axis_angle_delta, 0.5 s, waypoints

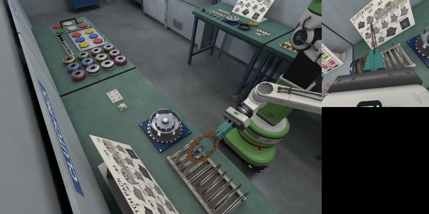R 873 43 1130, 89 -1 -45, -16 -94 -31, 3. Base. Camera 1280 207 1721, -38 -54 -75, -82 58 1

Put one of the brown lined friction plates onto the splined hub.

position: -0.9 -10.4 3.5; rotation: 0.89 -0.22 -0.41 21.8; gripper: 0.0
base: 0.0 0.0 0.0
